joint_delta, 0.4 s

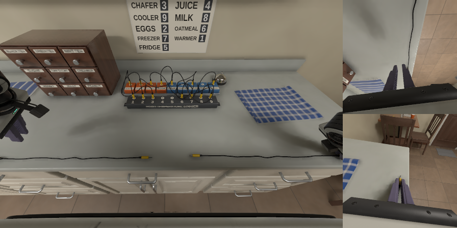R joints 93 92 -115 117 40 -94 -57, 317 -626 17, 0 -71 -70, -100 0 0, 9. L joints 126 81 -127 123 69 -105 -45, 353 503 98, 1 52 -86, -99 -11 -8, 17. Torso joints 401. Base. Head 0 50. Camera 147 1 451, 64 0 -77, 0 -100 0

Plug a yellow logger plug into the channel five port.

R499500499498501502499491 L450609465541301477401500 B500500500
